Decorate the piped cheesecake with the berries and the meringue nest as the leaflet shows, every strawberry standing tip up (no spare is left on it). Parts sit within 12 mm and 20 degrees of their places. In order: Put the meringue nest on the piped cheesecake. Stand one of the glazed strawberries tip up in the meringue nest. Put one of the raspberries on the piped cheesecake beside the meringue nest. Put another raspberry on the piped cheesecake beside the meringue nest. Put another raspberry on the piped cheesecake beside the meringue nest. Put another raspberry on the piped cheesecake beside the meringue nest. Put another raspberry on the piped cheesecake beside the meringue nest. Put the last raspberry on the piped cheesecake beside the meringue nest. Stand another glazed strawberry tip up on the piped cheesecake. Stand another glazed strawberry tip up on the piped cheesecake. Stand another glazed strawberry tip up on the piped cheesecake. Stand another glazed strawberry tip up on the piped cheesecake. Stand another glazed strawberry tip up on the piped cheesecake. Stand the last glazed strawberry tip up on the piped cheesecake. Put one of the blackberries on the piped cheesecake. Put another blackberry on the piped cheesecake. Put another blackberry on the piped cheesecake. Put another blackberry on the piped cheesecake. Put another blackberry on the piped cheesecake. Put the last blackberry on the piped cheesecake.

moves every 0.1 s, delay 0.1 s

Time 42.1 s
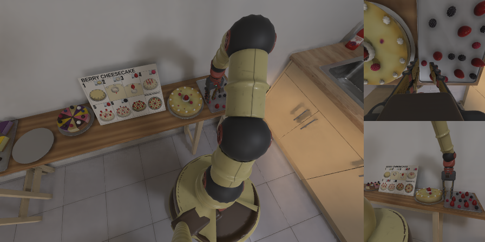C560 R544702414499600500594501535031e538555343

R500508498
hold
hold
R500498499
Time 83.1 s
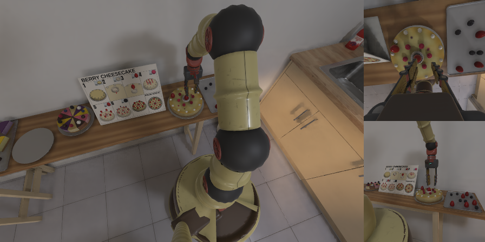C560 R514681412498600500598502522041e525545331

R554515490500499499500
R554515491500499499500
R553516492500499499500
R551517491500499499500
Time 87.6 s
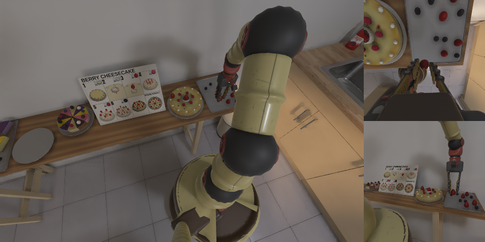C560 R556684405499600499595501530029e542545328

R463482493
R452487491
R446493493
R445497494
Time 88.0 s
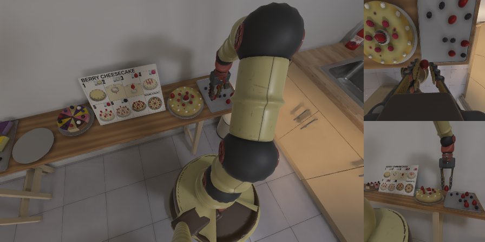C560 R543679402500600500595500530029e536541323

R444499494
R444500493
R445501491
R447502491
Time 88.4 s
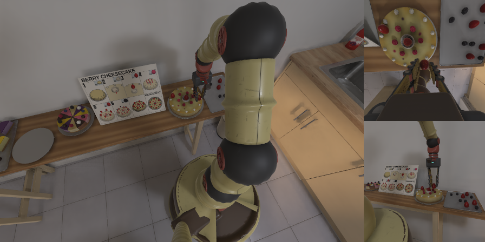C560 R520678400501600500595500530029e528540321

R448505491
R449509491
R457516493
R468521496
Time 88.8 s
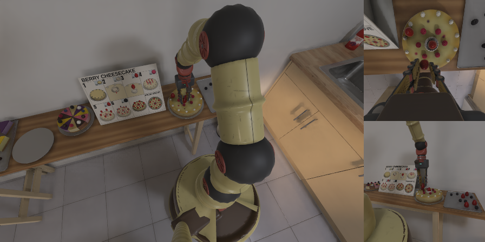C560 R499681397501600499596500530029e519541322

R483525499
R494525500
R500520500
R501512500501500501514
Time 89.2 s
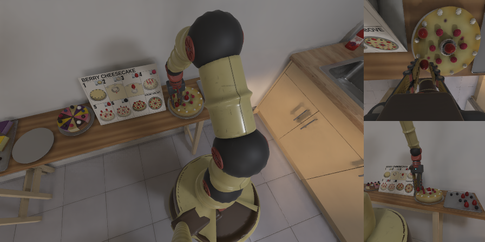C560 R490691396500600499595500530029e514546327

R501505499501500500508
hold
hold
hold
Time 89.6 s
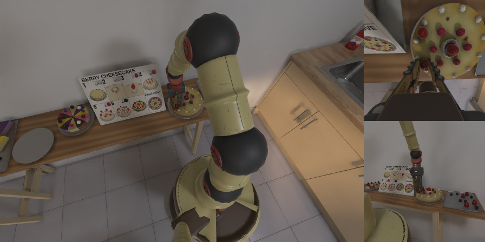C560 R489694396500600500595500530029e514548329

hold
hold
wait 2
R501498500
R501498501
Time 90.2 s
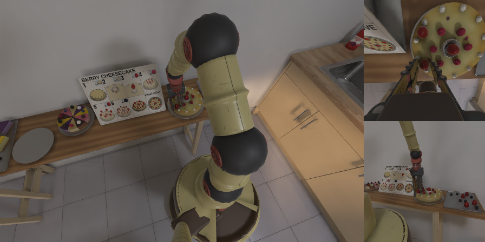C560 R489694396500600500595500530037e514548329

hold
R501499500
hold
hold
R501483499
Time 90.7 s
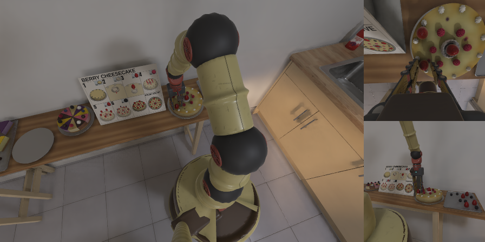C560 R490694396500600500595500530037e514548329

R502467499500500500504
R505454503
R512455508
R527468518
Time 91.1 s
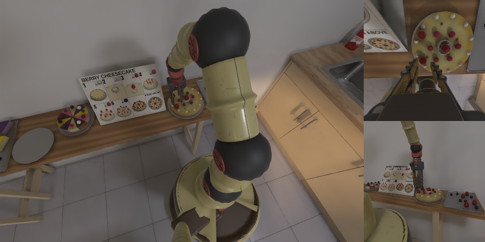C560 R491681397500600500595500530037e516543324

R541485527
R549500531499500500500
R550506531
R549511528
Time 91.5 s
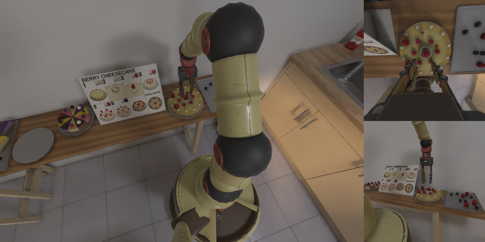C560 R507676408499600499595501530041e522542326

R548513527
R547515529
R547515532
R546516532
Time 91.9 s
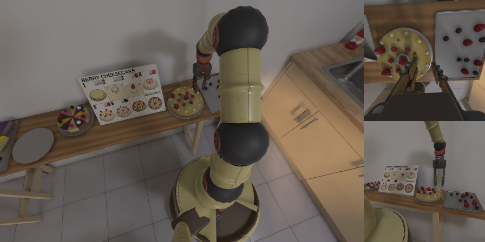C560 R526682421499600499595502530041e529548336

R545515531
R546515529
R547515528
R547515528
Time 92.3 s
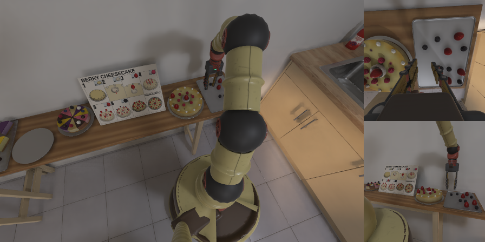C560 R545689434499600499595502530041e537557348

R546513528
R537510522
R525505514
R511501506
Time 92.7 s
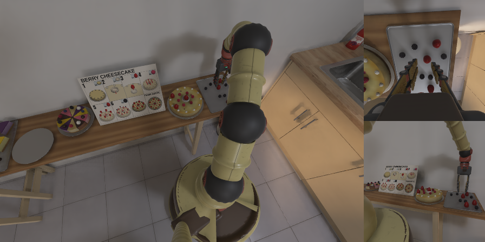C560 R561695444499600499595502530041e546567356

R503499501
R500498499
hold
hold
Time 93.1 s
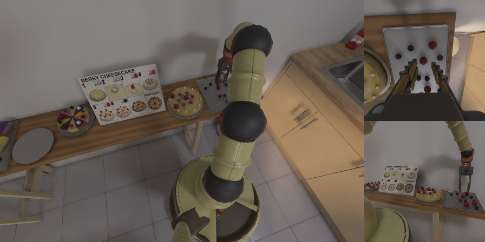C560 R564695446500600499595501530041e548569358

hold
hold
R499498498
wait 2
R499498499
hold
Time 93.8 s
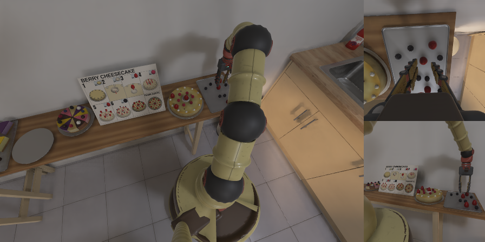C560 R563695445500600499595501530041e548569358

R500503498
R500511497
R500518497
R498519498
R498515498500500500491
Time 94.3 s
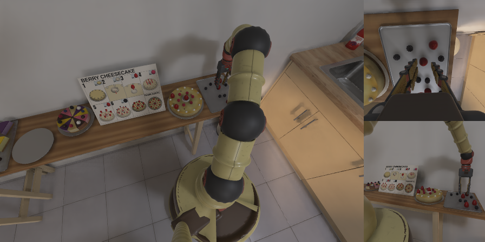C560 R563700445500600499595501530041e548571360

R499509499
R500503499
R500500498
hold
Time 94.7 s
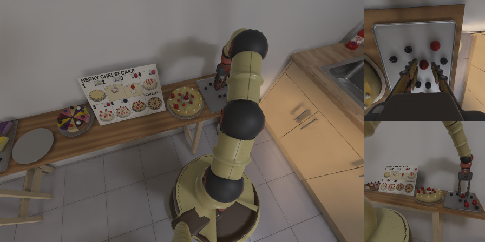C560 R563705445500600499595501530039e548574361

hold
R499498499500500500493
hold
hold
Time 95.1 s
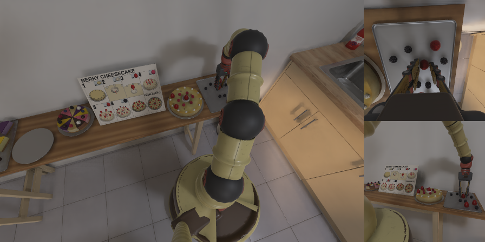C560 R563705445500600499595501530030e548574361

hold
R500491498501500500495
R500479498
R499465498
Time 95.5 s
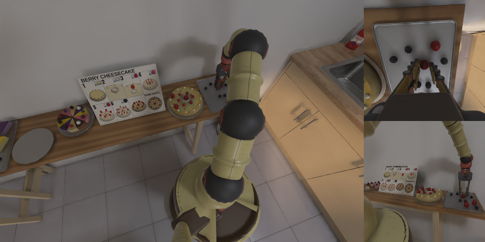C560 R563705445500600499595501530029e548573360

R499455498
R499457498
R499466499
R499480499
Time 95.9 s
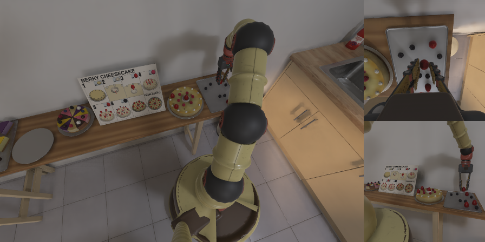C560 R563689445500600501595500530029e547565355

R499490500
hold
hold
hold
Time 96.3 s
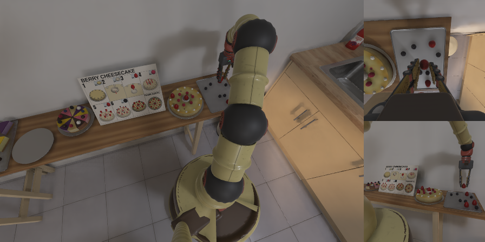C560 R563684445499600500595501530029e546563354

hold
hold
R500497498
hold
hold
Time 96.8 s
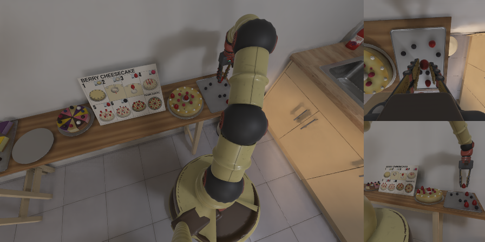C560 R563684445499600500595501530029e546563354

hold
R491491490
R481485479
R468483467
R460487459
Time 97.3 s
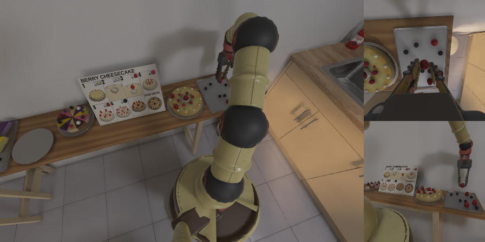C560 R559682441500600500595500530029e544559349

R458493458
R459497460
R460501461
R461503461
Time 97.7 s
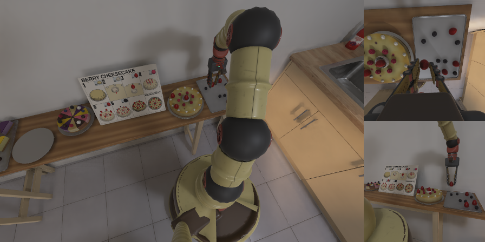C560 R543678425500600501595500530029e537549338

R461503459
R461502457
R461505456
R462509457
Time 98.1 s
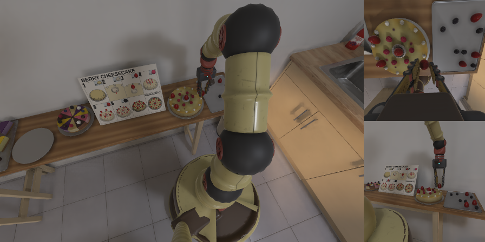C560 R527680409500600501595500530029e530543327

R464512461
R469514467
R481519480
R493523493
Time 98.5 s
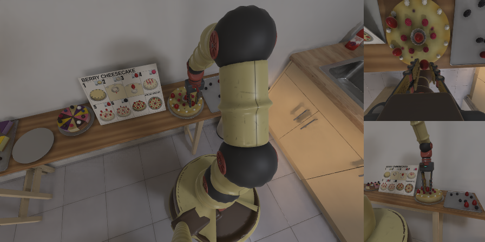C560 R512685393500600500595500530029e525541321

R499521499499500501500
R501513500500500501515
R501505499500500500508
hold
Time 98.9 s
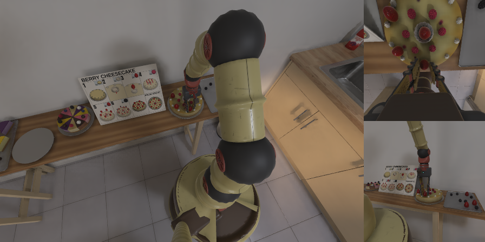C560 R510694391499600499595501530029e523544324

hold
hold
hold
hold
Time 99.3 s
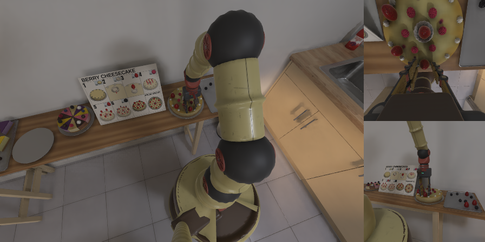C560 R510694391500600499595500530039e523545325

hold
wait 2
R501499500
hold
hold
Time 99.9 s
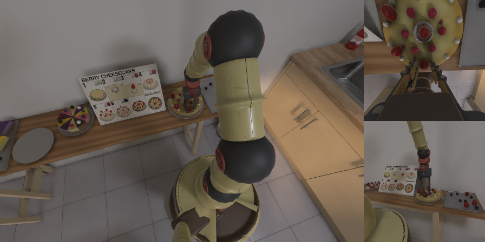C560 R510695391500600499595500530037e523545325

hold
R501482498501500500504
R503467498
R513457503
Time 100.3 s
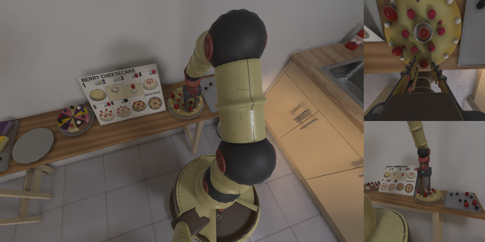C560 R511690391500600500595500530037e524544323

R526460507499501500500
R540473515499502500500
R549490520499502500500
R553505520499502500500
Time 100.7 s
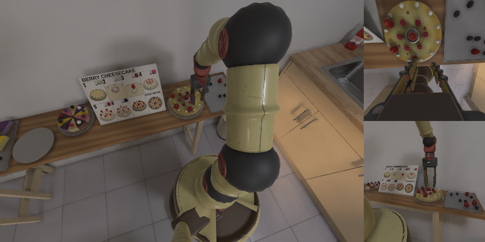C560 R523677396499600500596501528041e528538317

R554511519500503500500
R553515517
R553517517501502499500
R553518517501503498500
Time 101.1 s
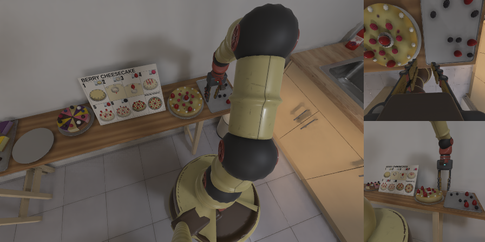C560 R544682404498600499597502525041e536542325

R553519516
R553520515501502499500
R551519513501502499500
R542516510501502499500
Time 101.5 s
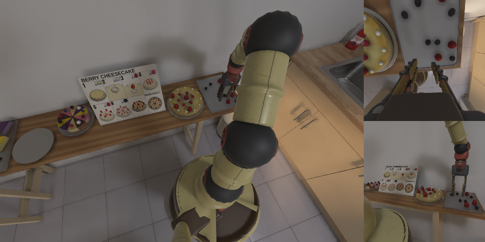C560 R565691411498600499598502522041e546550335

R530511508501502499500
R515505504
hold
R500499498
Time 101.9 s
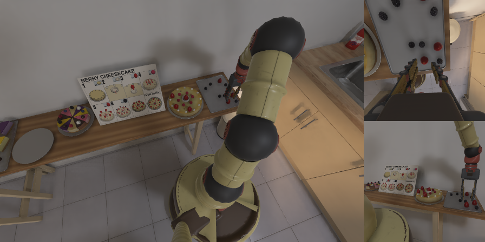C560 R575695414498600500598502520041e552555340

R500499498500500499500
hold
hold
R500507499
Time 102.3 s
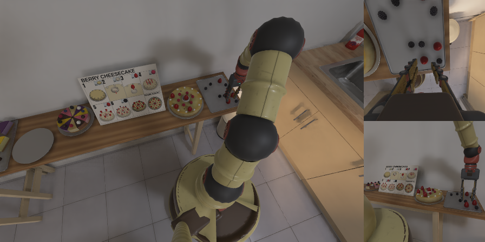C560 R576695414499600499598501520041e553555340

R499515499
R499520499
R499516500501500500490
R499512499
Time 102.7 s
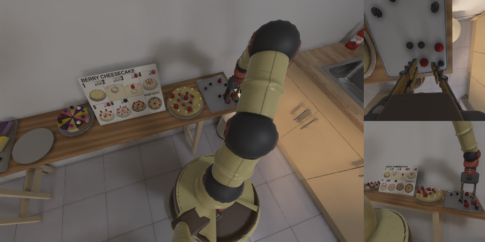C560 R576701414499600499598501520041e554558343

R499507499
hold
hold
R500499498500500500493
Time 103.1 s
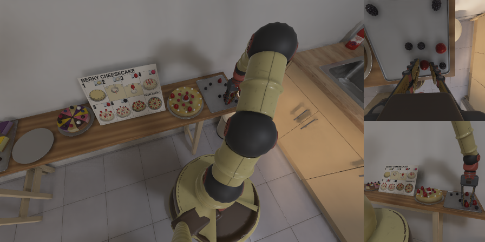C560 R575705414499600500598501520031e554560344

R500499498
hold
hold
R499497498
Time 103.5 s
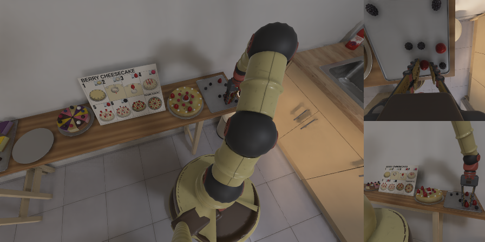C560 R576705414499600500598501520029e554560345

R499486498500498500500
R499472498500496500500
R500457499500495500500
R500452498500495500500
